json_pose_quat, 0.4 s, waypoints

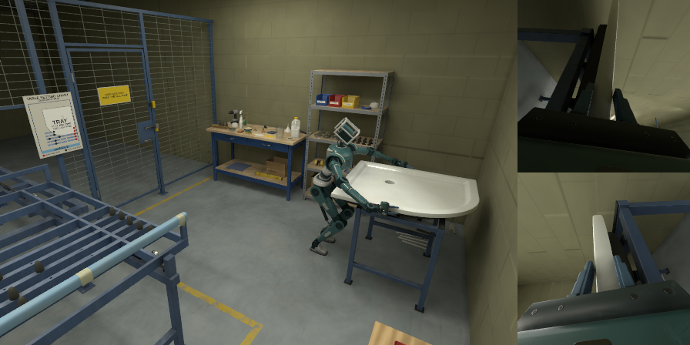R 648 -501 47, 85 52 -9, 2 -20 -98, 36. L 649 500 43, 85 -52 -10, -1 -20 98, 36. Base. Camera 787 -2728 1141, -48 79 -37, 85 52 0
{"right": {"position": [0.648, -0.501, 0.047], "rotation": [0.555, -0.675, 0.301, -0.381], "gripper": 0.036}, "left": {"position": [0.649, 0.500, 0.043], "rotation": [0.552, 0.677, 0.304, 0.379], "gripper": 0.036}, "base": [0.000, 0.000, 0.000]}

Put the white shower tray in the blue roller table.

{"right": {"position": [0.647, -0.500, 0.096], "rotation": [0.576, -0.650, 0.292, -0.400], "gripper": 0.001}, "left": {"position": [0.649, 0.499, 0.088], "rotation": [0.577, 0.650, 0.290, 0.401], "gripper": 0.000}}
